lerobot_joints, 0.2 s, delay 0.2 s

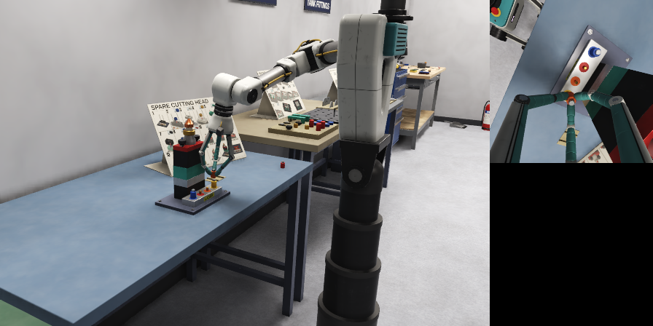R joints 81 44 -105 120 62 -74 83, 524 -130 96, 17 0 -99, 99 0 17, 11, tips 0 -12 199, 9 6 199, -12 6 199. Torso joints 426. Base. Camera -234 1026 548, 46 -84 -29, -87 -49 3
{"j1.pos": 80.7, "j2.pos": 43.9, "j3.pos": -105.3, "j4.pos": 120.4, "j5.pos": 61.7, "j6.pos": -73.8, "j7.pos": 82.7, "grip.pos": 7, "thumb_x.pos": 0.0, "thumb_y.pos": -12.3, "thumb_z.pos": 198.6, "index_x.pos": 9.3, "index_y.pos": 6.3, "index_z.pos": 198.8, "middle_x.pos": -11.5, "middle_y.pos": 5.6, "middle_z.pos": 199.1, "t1.pos": 425.5, "forward.pos": 0.0, "left.pos": 0.0, "turn_left.pos": 0.0}

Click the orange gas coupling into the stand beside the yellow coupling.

{"j1.pos": 78.4, "j2.pos": 39.9, "j3.pos": -105.5, "j4.pos": 116.7, "j5.pos": 60.0, "j6.pos": -72.8, "j7.pos": 83.8, "grip.pos": 8, "thumb_x.pos": 0.0, "thumb_y.pos": 6.1, "thumb_z.pos": 192.2, "index_x.pos": -14.7, "index_y.pos": -8.7, "index_z.pos": 186.8, "middle_x.pos": 14.7, "middle_y.pos": -8.7, "middle_z.pos": 186.3, "t1.pos": 425.5, "forward.pos": 0.0, "left.pos": -0.1, "turn_left.pos": 0.0}
